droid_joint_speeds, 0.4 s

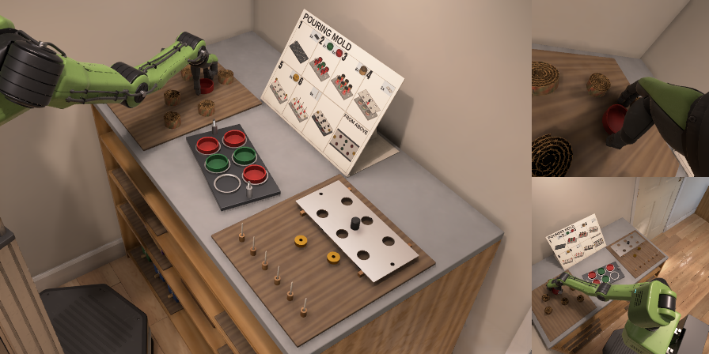R joints 48 -12 38 -50 -14, 705 2 28, 0 0 -100, 94 34 0, 71, tips 15 4 124, 24 90 126, 6 90 125, -10 40 66. Torso joints 788. Base. Camera -413 -1092 1120, 58 43 -69, 61 -79 1

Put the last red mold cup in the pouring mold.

[0.00, 0.00, 0.00, 0.00, 0.00, 0.40, 0.000, 0.010, 0.000, 0.000, -0.011, 0.000, 0.000, -0.014, 0.000, 0.000, 0.000, 0.000, 0.000, 0.000, 0.000, 0.000]
